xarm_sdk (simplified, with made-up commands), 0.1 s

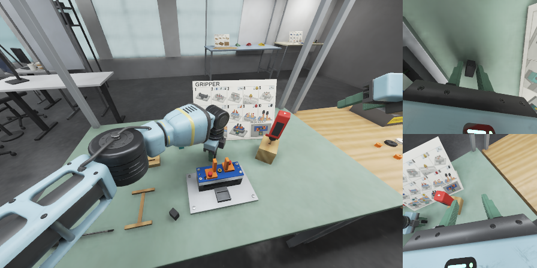R 523 -422 313, 71 -11 -70, -15 -99 0, 54. L 592 -52 20, -1 0 -100, 90 -43 -1, 32. Base. Head 0 40. Camera 191 0 488, 76 0 -64, 0 -100 0
right.set_servo_cartesian([522.6, -422.1, 312.8, -179.9, -45.8, -8.6])
right.set_gripper_position(416)
left.set_servo_cartesian([592.2, -52.2, 19.7, -179.7, 0.1, 64.8])
left.set_gripper_position(244)
base.move(0.0, 0.0, 0.0)
head.move(0.0, 40.2)

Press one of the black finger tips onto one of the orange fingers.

right.set_servo_cartesian([522.7, -422.1, 312.7, -179.9, -45.8, -8.6])
left.set_servo_cartesian([592.0, -52.6, 19.5, -179.7, 0.1, 65.0])
head.move(0.1, 40.2)
